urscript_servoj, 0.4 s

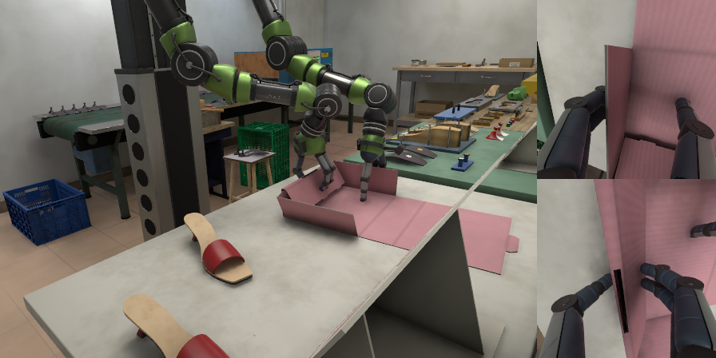R joints -32 18 61 16 -105 32, 456 34 843, 16 0 -99, 99 1 16, 34, tips 0 -25 145, 12 27 146, -12 27 146. L joints -6 22 53 27 -75 88, 580 157 833, 1 23 -97, 0 -97 -23, 74, tips 0 78 144, 12 -13 147, -12 -13 146. Torso joints 779. Base. Camera 924 -817 1213, -56 76 -34, 81 58 -4
servoj([-0.5567, 0.3127, 1.0715, 0.2810, -1.8379, 0.5590]) # right
rq_move(186) # right
set_thumb([0.000, -0.025, 0.145]) # right
set_index([0.012, 0.027, 0.146]) # right
set_middle([-0.012, 0.027, 0.146]) # right
servoj([-0.0961, 0.3907, 0.9294, 0.4769, -1.3012, 1.5342]) # left
rq_move(105) # left
set_thumb([0.000, 0.078, 0.144]) # left
set_index([0.012, -0.013, 0.147]) # left
set_middle([-0.012, -0.013, 0.146]) # left
set_torso([0.779])
set_base([0.000, 0.000, 0.0000])

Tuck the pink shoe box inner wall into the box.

servoj([-0.5568, 0.3159, 1.0507, 0.2819, -1.8260, 0.5543]) # right
rq_move(224) # right
set_thumb([0.000, -0.022, 0.144]) # right
set_index([0.012, 0.021, 0.146]) # right
set_middle([-0.012, 0.022, 0.145]) # right
servoj([-0.1084, 0.3964, 0.9065, 0.4468, -1.2856, 1.5483]) # left
rq_move(111) # left
set_thumb([0.000, 0.074, 0.146]) # left
set_index([0.012, -0.014, 0.146]) # left
set_base([0.000, 0.000, -0.0003])
